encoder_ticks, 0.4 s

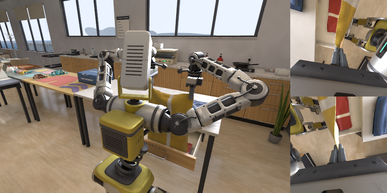R joints 145 55 -99 117 -46 105 -23, 288 -206 1145, 4 1 -100, 100 0 4, 2. L joints 144 25 -96 104 -40 94 -11, 288 47 1162, 4 -2 -100, -100 0 -4, 2. Torso joints 349. Base. Camera -493 -358 1448, 81 46 -37, 50 -87 1
3698,2668,921,3378,1522,3247,1782,2,3688,2328,959,3230,1590,3116,1924,2,349,0,0,2048

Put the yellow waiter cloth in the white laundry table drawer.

3667,2665,910,3371,1487,3229,1765,1,3662,2325,944,3226,1561,3104,1910,0,349,0,0,2048
